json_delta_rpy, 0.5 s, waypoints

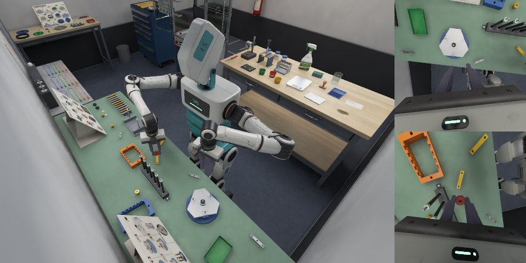R 425 -52 980, 0 1 -100, -87 50 0, 29. L 355 294 1113, 0 0 -100, 21 -98 0, 38. Base. Camera 781 673 1935, -49 -51 -71, -72 69 0

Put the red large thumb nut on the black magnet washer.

{"right": {"position": {"x": 0.1, "y": 1.9, "z": 0.1}, "rotation": {"roll": -0.1, "pitch": 0.0, "yaw": 0.0}, "grip": 0.00}, "left": {"position": {"x": -1.0, "y": 1.3, "z": 0.1}}, "base": {"forward": 6.7, "left": 0.3, "turn_left": 10.7}}
